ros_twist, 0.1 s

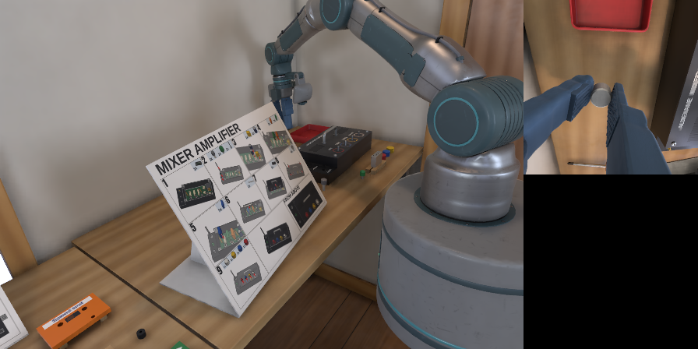R 652 -302 892, -11 3 -99, -96 26 12, 22. Base. Camera -46 691 1282, 58 -69 -43, -78 -62 -7

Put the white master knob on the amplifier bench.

twist: {linear: {x: 0.066, y: 0.018, z: -0.152}, angular: {x: 0.00, y: 0.00, z: 0.00}}
gripper: {position: 0.000}
cmd_vel: {linear: {x: 0.000, y: 0.000}, angular: {z: 0.00}}
